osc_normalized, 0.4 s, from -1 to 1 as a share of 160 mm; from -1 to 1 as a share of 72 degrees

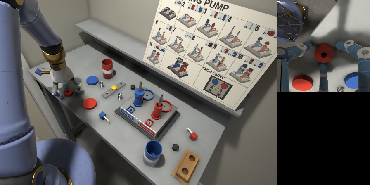R 385 293 15, 0 0 -100, 100 9 0, 57, tips 0 -36 146, 32 18 147, -31 18 147. Base. Camera 105 -231 589, 61 32 -73, 54 -84 8

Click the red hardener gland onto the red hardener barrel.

[0.000, 0.000, 0.000, 0.000, 0.000, 0.000, 0.37, 0.000, 0.034, 0.001, -0.044, -0.026, 0.000, 0.033, -0.017, 0.000, 0.000, 0.000, 0.000]
